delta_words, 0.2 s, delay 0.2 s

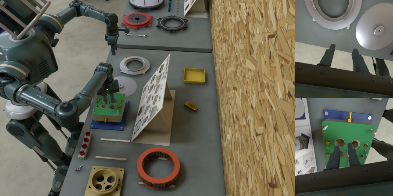R -208 1058 1108, -1 100 5, -98 0 -21, 20. L -212 1037 1526, 0 100 0, -11 0 -99, 43. Base. Camera 2019, -1 68 73, 100 1 0

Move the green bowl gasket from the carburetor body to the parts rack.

R right 9 down 2 away 5 ccw 16 L right 0 B500500500
